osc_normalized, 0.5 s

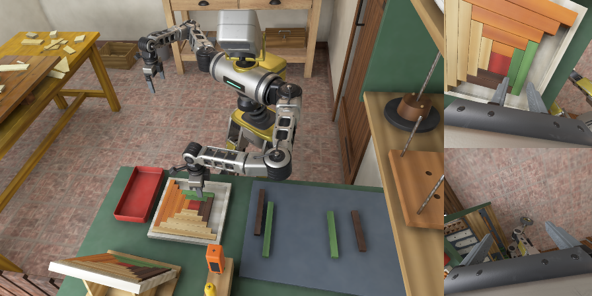R 199 -453 175, 0 0 -100, -87 -50 0, 110. L 441 121 65, 1 0 -100, -77 -64 -1, 37. Base. Camera 828 750 1049, -44 -53 -72, -71 70 -8

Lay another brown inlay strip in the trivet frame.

[0.000, 0.000, 0.000, 0.000, 0.000, 0.000, -1.00, -0.324, 0.595, 0.011, -0.006, 0.006, 0.463, 0.33, 0.000, 0.000, 0.000]
